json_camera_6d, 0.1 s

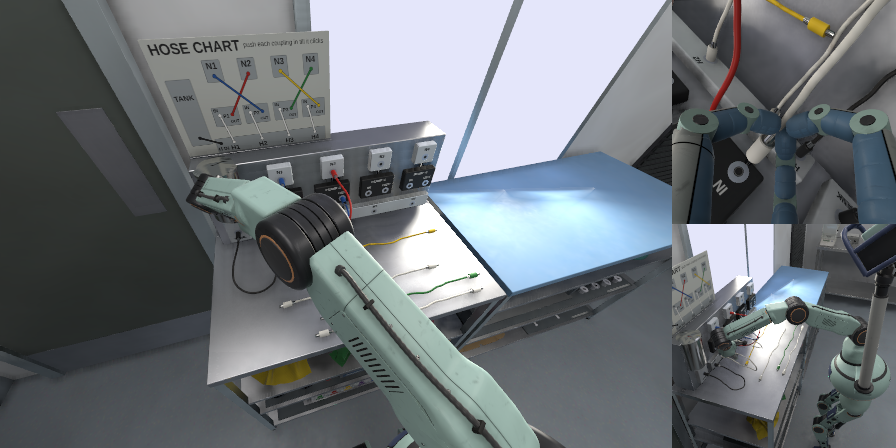R -171 26 778, 45 37 81, -82 54 21, 4, tips 0 -11 133, 9 6 131, -6 5 133. Base. Head -15 45. Camera 696, 0 -71 -71
{"arm": {"position": [-0.171, 0.026, 0.778], "rotation": [0.360, 0.760, -0.541, -0.817, 0.537, 0.211], "gripper": 0.004, "thumb": [0.000, -0.011, 0.133], "index": [0.009, 0.006, 0.131], "middle": [-0.006, 0.005, 0.133]}, "base": [0.000, 0.000, 0.000], "head": [-0.262, 0.784]}

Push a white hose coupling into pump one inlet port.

{"arm": {"position": [-0.167, 0.014, 0.792], "rotation": [0.370, 0.763, -0.530, -0.814, 0.541, 0.211], "gripper": 0.000, "thumb": [0.000, -0.004, 0.129], "index": [0.004, 0.002, 0.128], "middle": [0.002, -0.001, 0.127]}, "base": [0.000, 0.000, 0.000], "head": [-0.264, 0.784]}
